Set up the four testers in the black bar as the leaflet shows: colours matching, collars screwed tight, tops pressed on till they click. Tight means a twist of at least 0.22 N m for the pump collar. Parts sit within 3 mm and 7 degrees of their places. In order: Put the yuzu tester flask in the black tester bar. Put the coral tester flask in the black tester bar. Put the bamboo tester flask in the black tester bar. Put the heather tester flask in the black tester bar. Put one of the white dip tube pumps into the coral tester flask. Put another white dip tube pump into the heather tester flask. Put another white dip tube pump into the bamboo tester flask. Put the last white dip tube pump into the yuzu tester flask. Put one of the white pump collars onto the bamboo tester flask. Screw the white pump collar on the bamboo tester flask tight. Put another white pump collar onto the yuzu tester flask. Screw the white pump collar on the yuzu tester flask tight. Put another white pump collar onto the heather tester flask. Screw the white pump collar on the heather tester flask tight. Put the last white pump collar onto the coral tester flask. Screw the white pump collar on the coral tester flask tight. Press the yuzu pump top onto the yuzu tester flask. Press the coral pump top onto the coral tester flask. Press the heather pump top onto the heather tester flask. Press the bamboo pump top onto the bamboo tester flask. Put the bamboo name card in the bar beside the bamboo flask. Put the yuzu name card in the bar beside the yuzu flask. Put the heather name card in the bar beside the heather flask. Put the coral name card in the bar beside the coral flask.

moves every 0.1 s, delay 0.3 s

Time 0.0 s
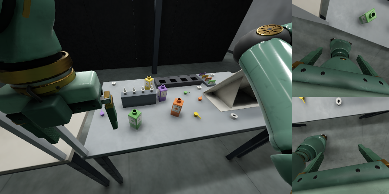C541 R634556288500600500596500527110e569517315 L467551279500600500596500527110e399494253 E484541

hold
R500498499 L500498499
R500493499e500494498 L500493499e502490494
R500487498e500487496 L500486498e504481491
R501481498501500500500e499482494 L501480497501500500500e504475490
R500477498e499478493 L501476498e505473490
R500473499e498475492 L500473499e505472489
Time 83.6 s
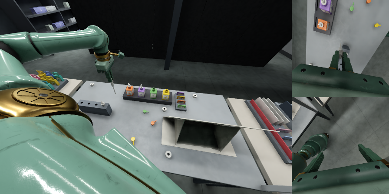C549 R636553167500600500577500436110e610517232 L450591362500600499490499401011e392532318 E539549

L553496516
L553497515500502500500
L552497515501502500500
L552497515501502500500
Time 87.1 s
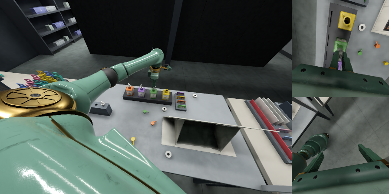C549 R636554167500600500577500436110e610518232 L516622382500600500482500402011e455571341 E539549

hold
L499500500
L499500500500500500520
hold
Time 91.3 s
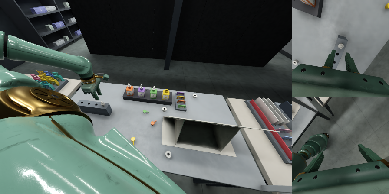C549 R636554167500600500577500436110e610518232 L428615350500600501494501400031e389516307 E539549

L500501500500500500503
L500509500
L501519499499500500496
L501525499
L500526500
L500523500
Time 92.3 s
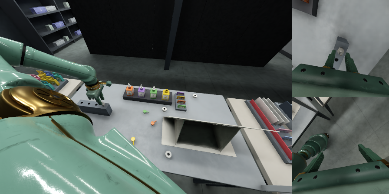C549 R636554167500600500577500436110e610518232 L428627350500600499494499400030e390523313 E539549

hold
L500500500500500500469
hold
hold
L500499500
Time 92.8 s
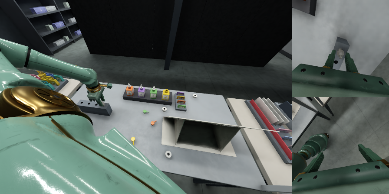C549 R636554167500600500577500436110e610518232 L428630350500600500494500400030e390525314 E539549

L500493500
L500482500
L500469500
L501458500e495478482
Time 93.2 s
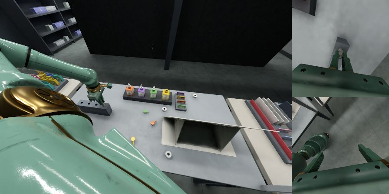C549 R636554167500600500577500436110e610518232 L428630350500600500494500400011e390525314 E539549

L500454500e495478479
L501455500
L507461501
L516468504
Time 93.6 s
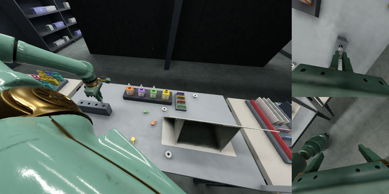C549 R636554167500600500577500436110e610518232 L428618350500600500494500400011e389518309 E539549

L526479507
L537488510500501500500
L545494512500502500500
L550495513
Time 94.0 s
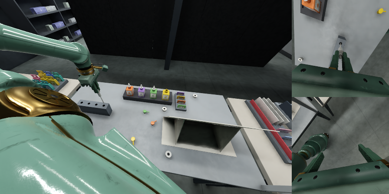C549 R636553167500600500577500436110e610517232 L430602350500600500494500400011e389510303 E539549

L551496513500502499500e512556536
L549496512
L547496512e530591533
L549496513501501500500e546577532
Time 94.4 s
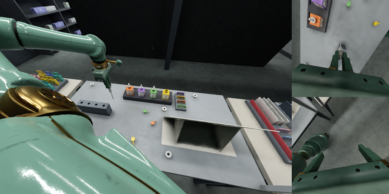C549 R636553167500600500577500436110e610517232 L450597355500600500492500400011e393519316 E539549

L554495514e555549531
L556495514501502500500e557528528
L555494514501503500500e556513525
L554494513e553501521
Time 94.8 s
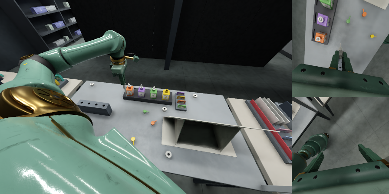C549 R636553167500600500577500436110e610517232 L468595359501600499491499400011e406553330 E539549

L553494513501502500500e551496517
L553494514e551492514
L552494514501502499500e551495509
L553493514
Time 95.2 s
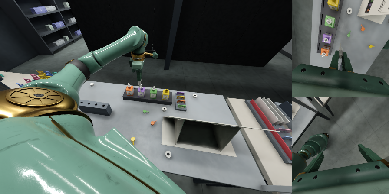C549 R635553167500600500577500436110e610517232 L491593365500600499488499401011e430560341 E539549

L551494513e555491502
L547495512502501500500e550488498
L542496511
L535501509502501499500
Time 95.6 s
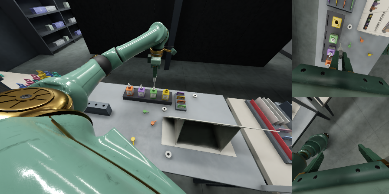C549 R636553167500600500577500436110e610517232 L517590372500600498485498401011e453558345 E539549

L526508507501501499500
L513515505
L504517503
L500510502
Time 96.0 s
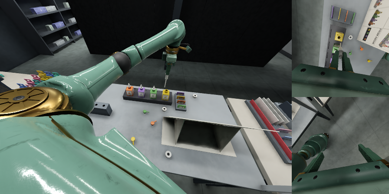C549 R636554167500600500577500436110e610518232 L535590376500600499484499401011e474555343 E539549

hold
hold
hold
hold
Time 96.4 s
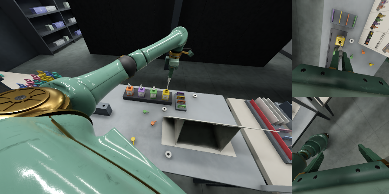C549 R636554167500600500577500436110e610518232 L539596377500600499484499401011e478557341 E539549

hold
L499499499
L499499499
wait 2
L499504500
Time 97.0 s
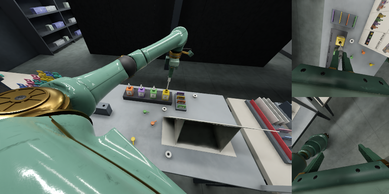C549 R636554167500600500577500436110e610518232 L539596377501600500484500401011e478557341 E539549

L499510500501500500500
L499517500
L500523500
L500529500
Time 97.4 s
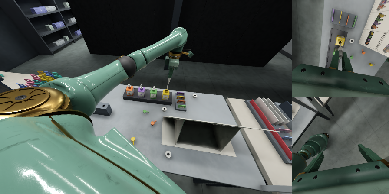C549 R636554167500600500577500436110e610518232 L539597378500600500484500401011e478558341 E539549

L500532499
L499531499
L499528500
L499526500
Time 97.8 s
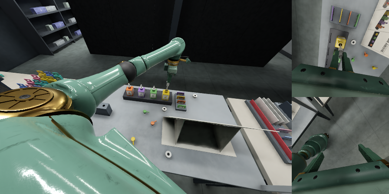C549 R636554167500600500577500436110e610518232 L539606378500600500484500401011e478563340 E539549

L499523500
L500520500
L500517499
L500510499
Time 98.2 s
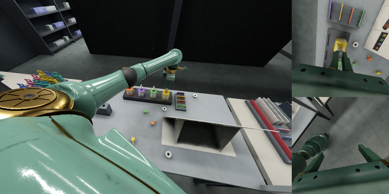C549 R636554167500600500577500436110e610518232 L539620378500600500484500401011e478568337 E539549

hold
hold
L499499500500500500538
hold
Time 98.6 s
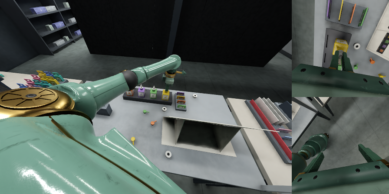C549 R636554167500600500577500436110e610518232 L539626378500600501483501401011e479571336 E539549

hold
hold
L500497500
L500486500
L500474499500499500500
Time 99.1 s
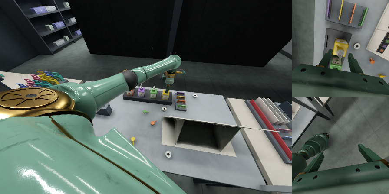C549 R636554167500600500577500436110e610518232 L539626378500600501483501401049e479571336 E539549

L499471494500493500500
L498475487500485500500
L497491479500478500500
L496506471500472501500
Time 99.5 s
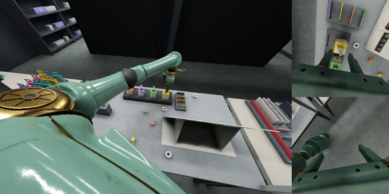C549 R636554167500600500577500436110e610518232 L539621378501600501484501401049e478569337 E539549

L495518467499467501500
L495523468499464500500
L496529471500461500500
L496533478500461500500
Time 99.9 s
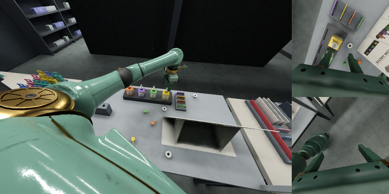C549 R636554167500600500577500436110e610518232 L538616369500600501515501401049e472570339 E539549

L497537485499465500500
L498538492500468500500
L500533496500475500500
L500525499500483499500
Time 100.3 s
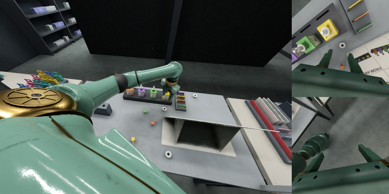C549 R636554167500600500577500436110e610518232 L536628358500600501565501424049e467577337 E539549

L499515499500491499500
hold
hold
hold
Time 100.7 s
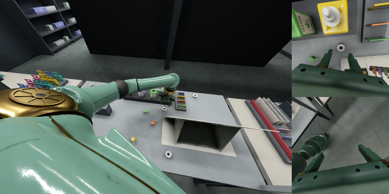C549 R636554167500600500577500436110e610518232 L536642355499600500589501454049e467582333 E539549

L501509500
L501519499500499499500
L501525498
L500525499
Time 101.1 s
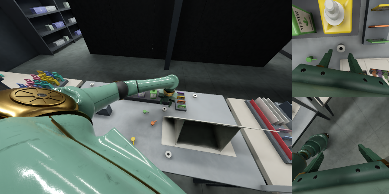C549 R636554167500600500577500436110e610518232 L536643355500600500590500456049e467583333 E539549

L499523500
L499519500
L500510499
L500503500
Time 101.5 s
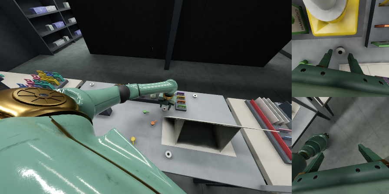C549 R636554167500600500577500436110e610518232 L536653355501600500590499457049e469586330 E539549

hold
hold
L499499500500500500460
L499499500500500500460
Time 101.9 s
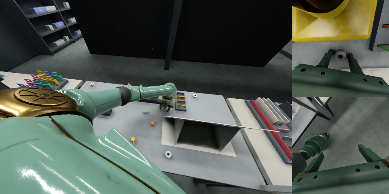C549 R636554167500600500577500436110e610518232 L536659355501600500590499457049e470588328 E539549

L500500500500500500465
L500500499
L500497499
L499488500500498500500
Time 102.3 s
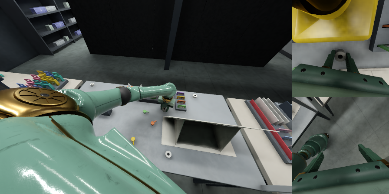C549 R636554167500600500577500436110e610518232 L536658355501600500590499457033e470588328 E539549

L499476501501495500500
L498465504500490500500
L496459506500485500500
L493458510500482500500
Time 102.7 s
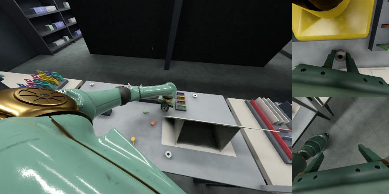C549 R636554167500600500577500436110e610518232 L536656355501600500591499458033e469588329 E539549

L490463512499482501500
L488465516499481500500
L486469518500481500500
L484472520500481501500
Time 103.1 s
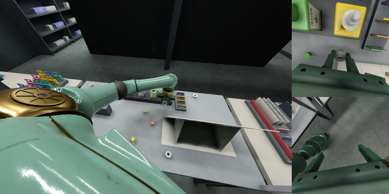C549 R636554167500600500577500436110e610518232 L535642357501600501597499474033e465582334 E539549

L483474522500481501500
L482475523500481500500
L482476524500481500500
L481476525500482500500
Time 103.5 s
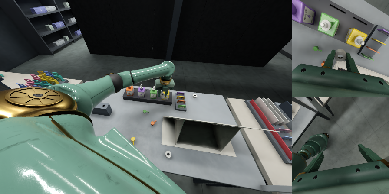C549 R636554167500600500577500436110e610518232 L529627365501600501600499505033e461575338 E539549

L481477524500484500500
L483483521500487500500
L485491519500490500500
L490504512501494500500
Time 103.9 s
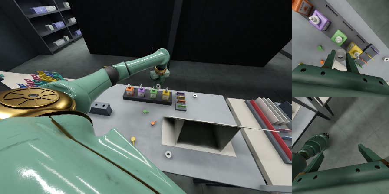C549 R636554167500600500577500436110e610518232 L521616376500600501594499534033e456568342 E539549

L495514505
L499511501
L500504500500500500500
hold
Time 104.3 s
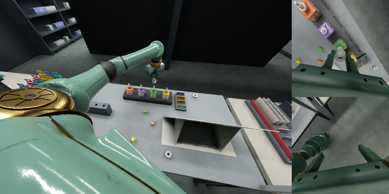C549 R636554167500600500577500436110e610518232 L515613384500600501588499548033e454565343 E539549

hold
hold
hold
L500499499
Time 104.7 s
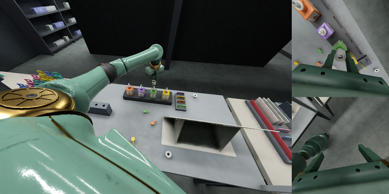C549 R636554167500600500577500436110e610518232 L514616384500600501588499548033e454566343 E539549

hold
hold
L500500500
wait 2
L501502497
L502506495
L503508494499500499500
L503507494
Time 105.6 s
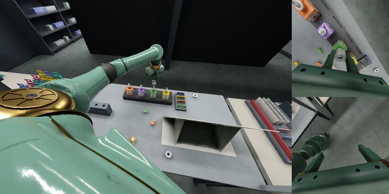C549 R636554167500600500577500436110e610518232 L515616384500600501588499548033e455566343 E539549

L502509496
L500513499
L500514500
L499513500
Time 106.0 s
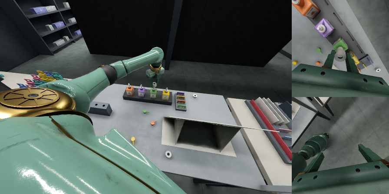C549 R636554167500600500577500436110e610518232 L516619382501600500588499548033e454568342 E539549

L499513500
L500512499
L500507499
L500502500e501505498
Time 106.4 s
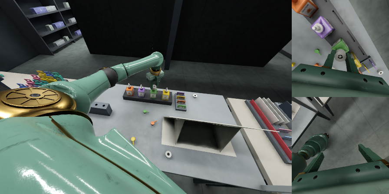C549 R636554167500600500577500436110e610518232 L516625382501600500588499548033e455571341 E539549

hold
hold
L500500500500503500500
L500500500500522500500
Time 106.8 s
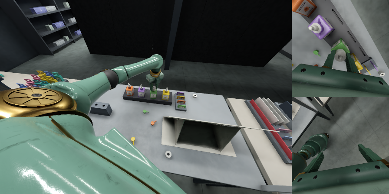C549 R636554167500600500577500436110e610518232 L516628382501600500588499548033e456573340 E539549

L499500499500544499500
L499500499499554499500
L499501499499555500500
L500501499499555501500
